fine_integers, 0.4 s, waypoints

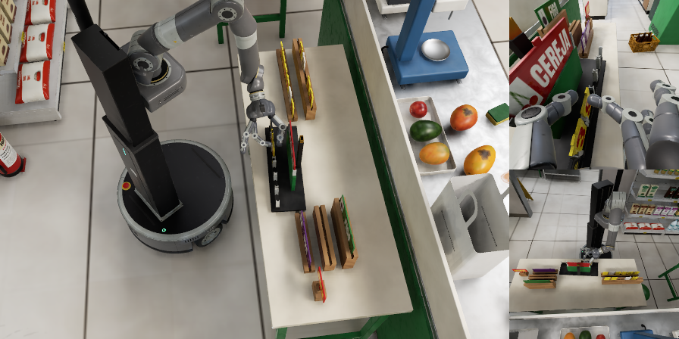R 252 -445 123, -36 -75 -55, -87 49 -10, 16, tips 0 -41 176, 30 103 172, 0 -2 169, -30 103 172. Base. Camera -464 -1206 1798, 31 37 -87, 75 -66 -1
25210,-44521,12275,10737,-19653,7050,1635,0,-4117,17554,3034,10305,17205,0,-152,16924,-3034,10304,17205,0,0,0

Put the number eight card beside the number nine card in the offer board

28960,-40043,14101,10756,-19671,7042,1595,0,-4103,17562,3034,10317,17199,0,-116,16938,-3034,10317,17199,-4,0,-4
